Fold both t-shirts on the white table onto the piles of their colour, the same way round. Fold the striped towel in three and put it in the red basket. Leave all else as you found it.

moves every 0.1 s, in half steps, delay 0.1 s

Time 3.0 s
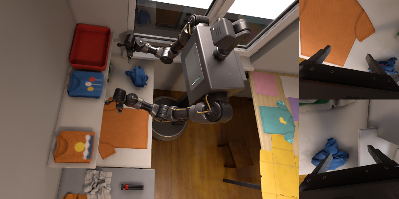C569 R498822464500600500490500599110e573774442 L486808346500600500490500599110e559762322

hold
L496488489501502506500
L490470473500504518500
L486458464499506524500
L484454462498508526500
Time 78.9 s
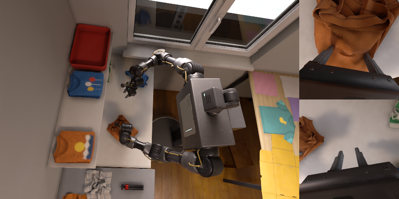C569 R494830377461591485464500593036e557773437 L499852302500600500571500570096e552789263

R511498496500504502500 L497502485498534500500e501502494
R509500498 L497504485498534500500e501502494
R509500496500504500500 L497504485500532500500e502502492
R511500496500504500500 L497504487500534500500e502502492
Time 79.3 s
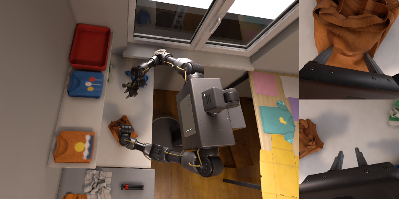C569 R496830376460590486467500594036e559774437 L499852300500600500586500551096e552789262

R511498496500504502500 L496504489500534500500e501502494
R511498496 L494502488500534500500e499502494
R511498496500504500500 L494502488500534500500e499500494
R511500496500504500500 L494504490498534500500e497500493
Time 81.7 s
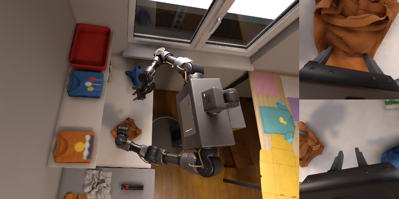C569 R512828372453588492482500598036e560772439 L493852298500600500559500419096e544785258

R511500498500504500500e489494502 L502502509500534500500
R509500498500504500500e485494501 L502504509500534500500
R507498497500504502500e485492501 L502504509500534500500
R509500498e485492501 L504502509500534500500
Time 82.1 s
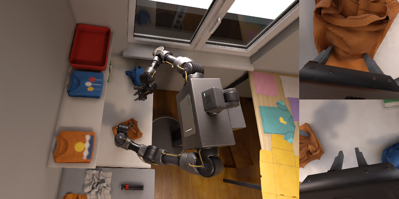C569 R514828371452587493485500599036e558770439 L493852300499600500538500408096e542783258

R509500498500504500500e482494498 L506502510500536498500
R507500497500504500500e480496496 L506504510500536498500
R505498497500504502500e480492496 L506504510500534500500
R507500497e477492495 L508502510500534500500
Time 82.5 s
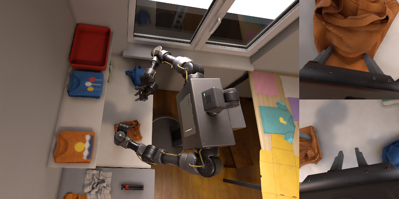C569 R516828371451587494488500599036e554769439 L494852303500600500514500401096e540781258

R506500499500502500500e475492492 L508502510500532500500
R504500501500502500500e483496494 L505504507500520500500
hold
L502502500
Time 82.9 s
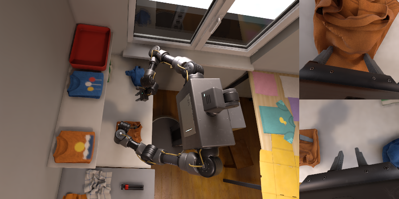C569 R517828371450586494490500599036e550767437 L495852304499600500497500400096e539780259

hold
hold
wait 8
Re509512496
hold
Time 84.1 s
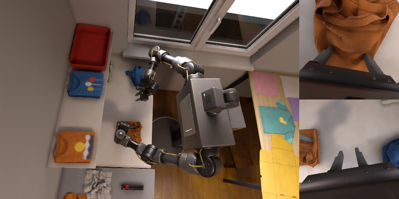C569 R517828371450587495490500599036e550767437 L495852304499600500496500400096e539780259

L502504500500502500500
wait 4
R498500500
R497500495500498500500
R494498490502496502500
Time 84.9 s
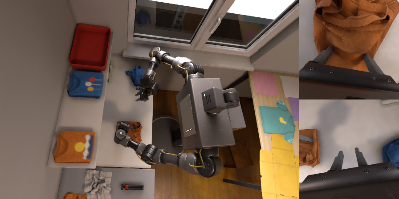C569 R517828371450587495490500599036e551769437 L495852304499600500496500400096e539780259

R489496487501494504500e504510493
R486496482501492504500e508512494
R484494478503488505500e505514489
R479490473505486507500e500514484
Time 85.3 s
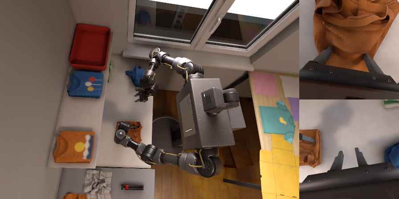C569 R515827368449586493485499599036e551771435 L495852304499600500496500400096e539780259

R474490468504484509500e502514484
R473488465506484510500e502518482
R471486465508482510500e501520478
R467482464508482512500e502518474
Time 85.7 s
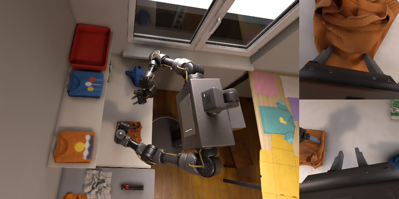C569 R510825361445583490474494597036e551774432 L495852304499600500496500400096e539780259

R466480462510480512500e504524474
R463480463511480513500e504524472
R461478463513480513500e505526470
R461476465515480514500e507526469
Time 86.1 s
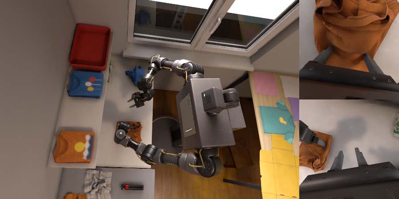C569 R502822354439579488462484591036e552779426 L495852304499600500496500400096e539780259

R460474468518480512500e508526465
R461474473520482513500e508526463
R460474477520482511500e508526463
R461476481523482509500e511528461
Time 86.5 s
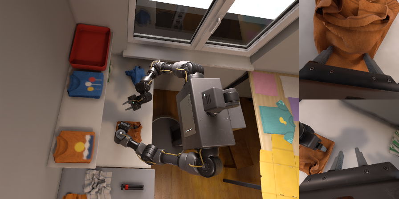C569 R493817347434574489451469582036e553785419 L495852304499600500496500400096e539780259

R462476487525482508500e508526463
R465480492525482506500e509524461
R466484498526484504500e509522461
R470488504527484500500e511522461
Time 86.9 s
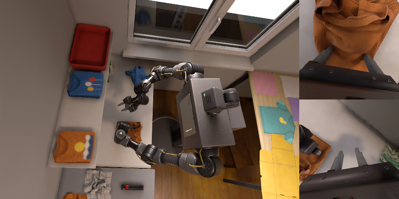C569 R485813344432573493443453568036e556791409 L495852304499600500496500400096e539780259

R474494508527484498500e514520458
R477498511526484494500e513518460
R482504514526482492500e515518460
R488508518525482489500e517516461
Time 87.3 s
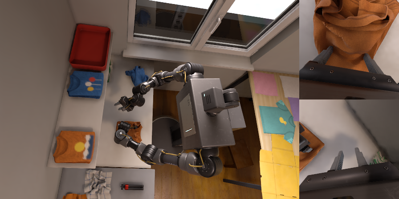C569 R479812346434575499435444551036e560796400 L495852304499600500496500400096e539780259

R493514521524482485500e517516461
R498518520522480482500e519514461
R503524521520478482500e519512463
R508526520517478481500e518510465
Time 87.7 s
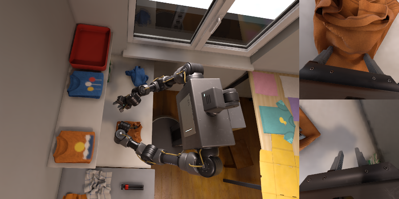C569 R478815350443582504422445530036e564800390 L495852304499600500496500400096e539780259

R514530520515478481500e518510465
R519534517513478478500e518508465
R521534515511478478500e518506467
R524534514507476479500e520506468
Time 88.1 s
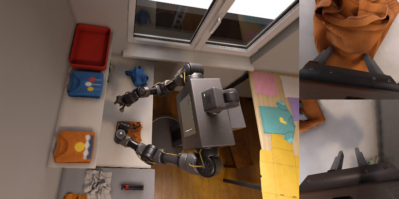C569 R481821354455589504411455511036e569803381 L495852304499600500496500400096e539780259

R526534512504476480500e519506469
R527532508502478482500e519504471
R529532507502478482500e516504473
R528530504500480484500e516502475
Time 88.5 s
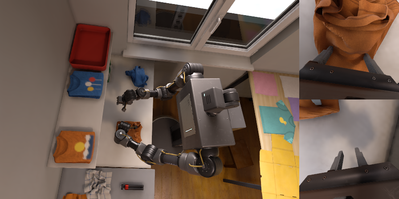C569 R486828356469595501405469493036e573804374 L495852304499600500496500400096e539780259

R528528502499482485500e515502479
R527526500497482487500e513502480
R524522501496484489500
R520518500498486489500
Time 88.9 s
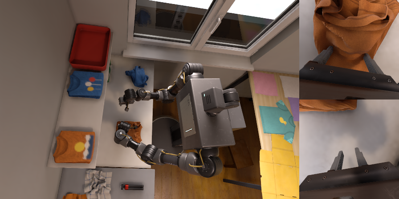C569 R492835357480598496404479480036e577804368 L495852304499600500496500400096e539780259

R519516498498488491500
R515514497497492493500e508500492
R513510499497494495500e507500497
R508506500
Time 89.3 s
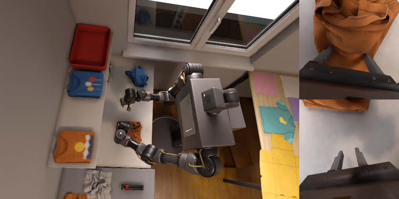C569 R496838356487599492405485472036e578804365 L495852304499600500496500400096e539780259

R504504501498498498500
hold
hold
hold
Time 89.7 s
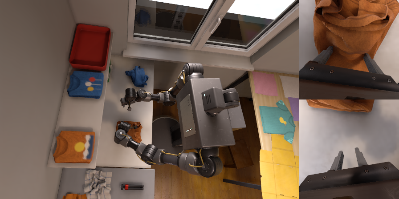C569 R497839357489599490406486470036e579804364 L495852304499600500496500400096e539780259

R500500500
hold
L500502500e481484492
Le468472487
Le466468486
Le468468487
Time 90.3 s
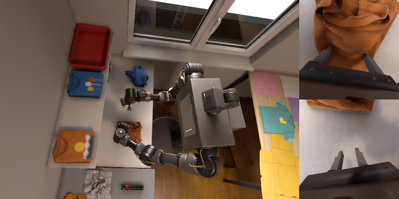C569 R497839356489599491406486470036e579804364 L495852305499600500496500400096e536777257

Le470468489
Le471468491
Le473466494
Le474464496
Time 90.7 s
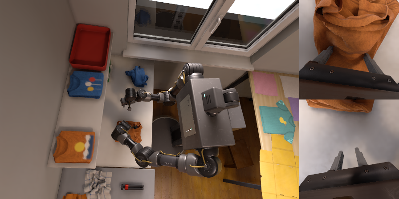C569 R498839357489599491406486470036e579804364 L495852305499600500496500400096e529770255

Le474464498
Le475464501
Le475462503
Le476460505
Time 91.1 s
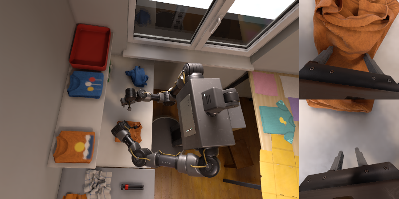C569 R498839357489599491406486470036e579804364 L495852304499600500496500400096e524763255

Le478460507
Le479458510
R497500495 L500494498500498500500e482464506
R494500488500504498500 L498484498500492500500
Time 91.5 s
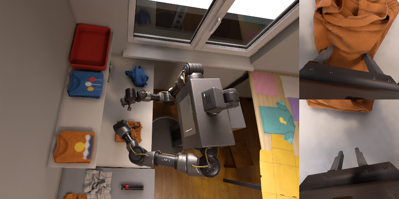C569 R497839357489599491406486470036e579804364 L496852304499600500496500400096e519754256

R493502484501506496500 L498474500500490500500
R492502482501506496500 L500468500500490498500e490478492
R490502479500506498500 L498468500500490500500e490476492
R489502477500506498500 L498474498500490500500
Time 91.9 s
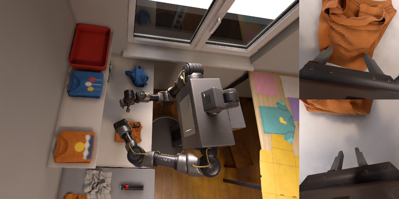C569 R496839353491599491404488473036e576804365 L495847304500600500502500400096e516749255

R493502484500506498500 L498484498500492500500
R497500493 L498494500
hold
hold
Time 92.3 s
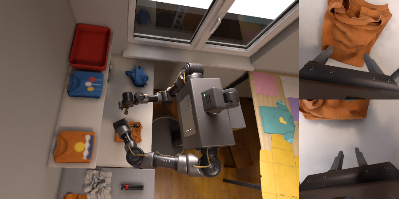C569 R494840350491599492403490477036e574803365 L495844304499600500508500400096e515747254

R500500500
hold
Re496502507
Re495502513
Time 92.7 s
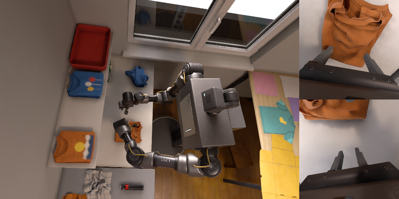C569 R494840350491599492403490477036e574803365 L495844304499600500508500400096e515747254

R497500495500500498506 L500500500500492500460
R493500484498504498500 L500498498500480498460
R489502477498506498500 L499500496500470498460
R488504473501506496500 L495500493502464498460
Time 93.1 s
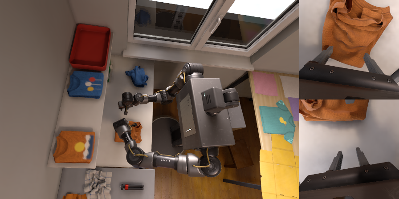C569 R494840349492599492403490478042e572803366 L495843304500600500514500401094e515748254

R488502473501506496500 L495498493502464498463
R489502475500508498500 L496498491500466498500
R489502475498506498500 L496500491500466498500
R489502477499506496500 L494500490502466500500
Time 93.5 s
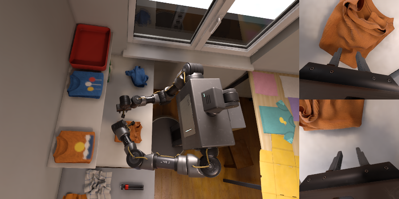C569 R491841343494600493402493483042e568802365 L494843303501600501540501408042e516749251

R489502475501506496500 L492498488502464500500
R489504477500506498500 L493500486500464498500
R491504477500508498500 L493500486500466498500
R491504477500508498500 L492500488502466498500
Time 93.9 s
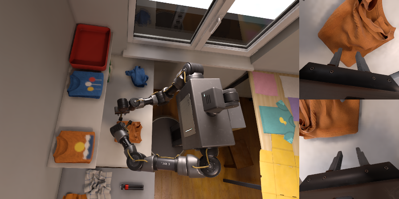C569 R489841338496600493401495487042e564801362 L492843300501600503563501422042e517751248

R489502475500506500500 L493498486502466498500
R489502475498506498500 L491500484500464498500
R489504475498506498500 L489500485500466500500
R489504475500506498500 L489500485500466500500
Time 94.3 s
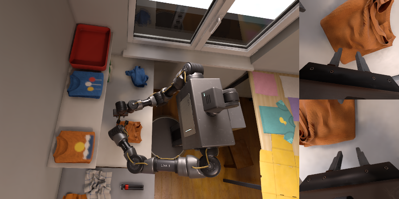C569 R486842333497600493400497493042e561799360 L491843297501600504580501441042e517753245

R491504477500506498500 L490498488502466498500
R491502477500506498500 L491500486502464498500
R492502480500508500500 L489500485502464498500
R492504480500508498500 L489500487500466498500
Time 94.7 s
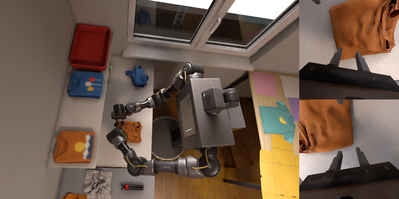C569 R484843328499600493400499497042e557797357 L488843294501600505593501464042e518754242

R494504482500506498500 L488500489500466498500
R495504487498506498500 L488500491502464500500
R496504491 L486500491502472500500
R496504491500502500500 L484504490500486500500
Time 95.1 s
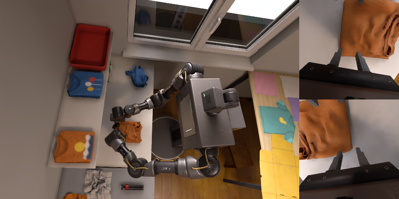C569 R483844324500600493400500502042e555796355 L486843292500600507599500490042e519755240

R497504493 L479508491
R499504496 L479512493
R499504496 L485508495
L492504498
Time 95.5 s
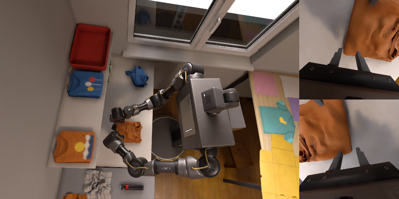C569 R482845323500600493400500503042e554796354 L482845290500600507600500496042e518755242

hold
hold
hold
R500502500504500501500 L502502502506500499500
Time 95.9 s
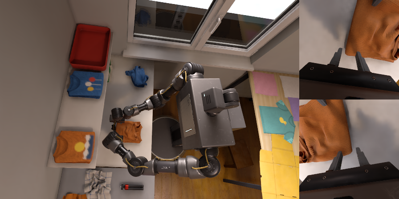C569 R482845322500600493400500503042e554795354 L481845289500600507600500496042e518755243

R502506500506500499500 L502504502510500500500
R502506500508500500500 L502506502513500499500
R502508500508502500500 L502506502513500499500
R502508500508500500500 L501506504512500501500
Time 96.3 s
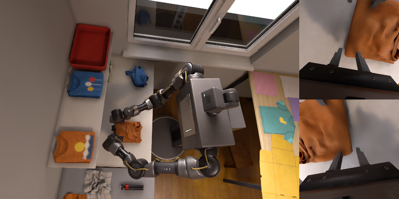C569 R482846322500600498400500503042e553795355 L481846290501599514600500496042e519756240

R502510500506500499500 L501506504512500501500
L500506502508500500500
R500502500 L500502500
hold
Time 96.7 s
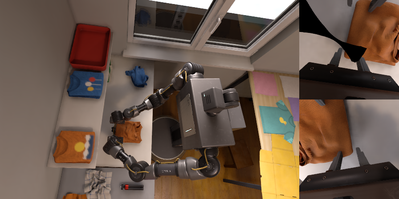C569 R482848322500600502400500504042e552795356 L481847290500598520600500496042e521758236

hold
hold
L500500500e507512504
Le517530506
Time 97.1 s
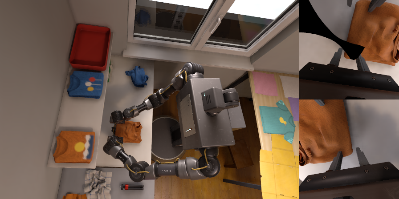C569 R482848322500600501400500504042e552795356 L481847291500598520600501496042e521758236

Le523538509
Le524538512
Le525536516
L502502500e525536518
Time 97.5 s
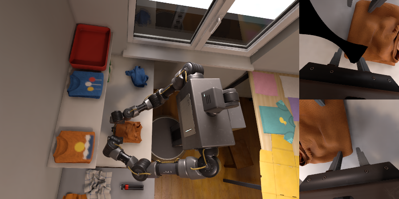C569 R482848322500600501400500504042e552795355 L481847291500598521600500496042e525765238

Le525534518
Le526534520
Le526530522
Le525530524
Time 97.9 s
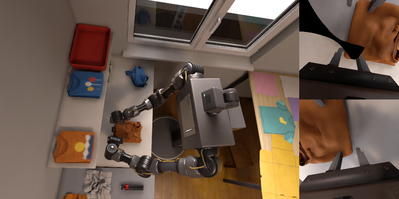C569 R482848322500600501400500504042e552795355 L481847290501598521600500496042e530772241

Le527530527
Le528530529
Le530526531
Le531526534
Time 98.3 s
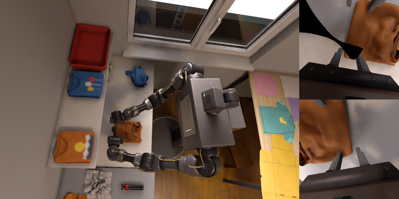C569 R482848322500600501400500504042e552795355 L481847290501598521600500496042e536779247

L500500502e533526534
Le533526536
Le535524535
Le536522533
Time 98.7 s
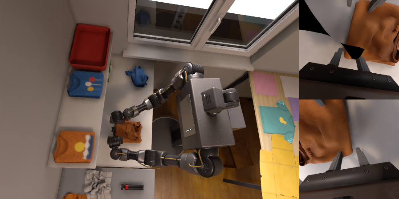C569 R482848322500600501400500504042e552795355 L481848291501598521600500496042e542784254

Le534520530
hold
hold
Le505502503
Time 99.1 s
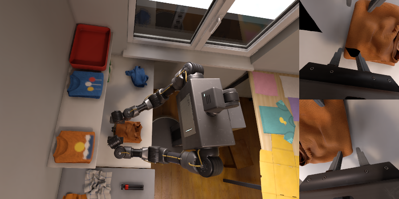C569 R482848322500600501400500504042e552795355 L481847291501598521600500496042e549788260

L500500500
hold
hold
R500506500 L500506500
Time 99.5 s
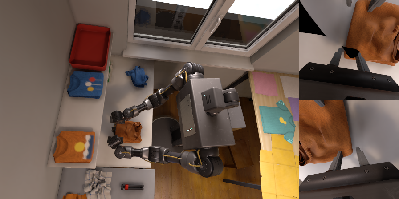C569 R482848322500600501400500504042e552795355 L481847291500598520600500496042e549788260

R500512498 L500512500
R500516498 L500516500
R500518500 L500518498
R500516500 L500516498
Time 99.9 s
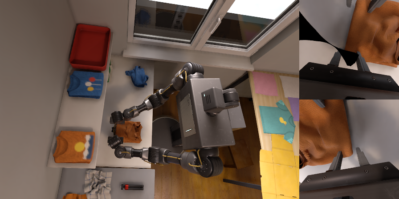C569 R482851322500600501400500504042e552795355 L481850291500598520600500496042e549788259

R502514500 L500512500
L500508500
hold
L500504500
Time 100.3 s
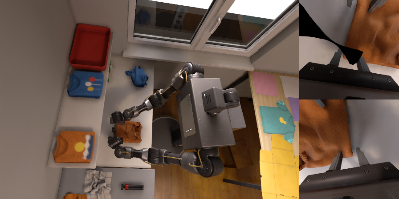C569 R483852322500600501400500504042e552794355 L481852290500598520600500496042e549788257

hold
R500504502502500500486 L500504500500500500486
R502504500 L504504501
R504502501 L506504501
hold
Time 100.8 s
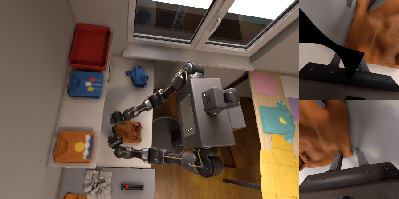C569 R483853322500600502400500504033e552794355 L481852291501598520600500496034e549788258

hold
hold
R500504500
hold
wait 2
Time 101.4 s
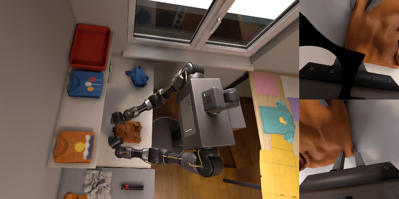C569 R483852322500600502400500504028e552795355 L482852291501598520600500496029e549788258

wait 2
R502504500500500500490 L502504498500500500490
R504504501500500500490 L504504499500500500490
R504502501500500500490 L504504499500500500490
R502502500500500500490 L502504498500500500490
R500504502500500500494 L500504500500500500493
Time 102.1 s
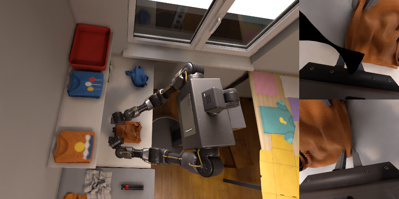C569 R484852322500600502400500504017e553795355 L482852291501598520600500496018e550789258

hold
hold
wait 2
R500504500500500500496 L502504500500500500496
R500504500500500500490 L502504498500500500490
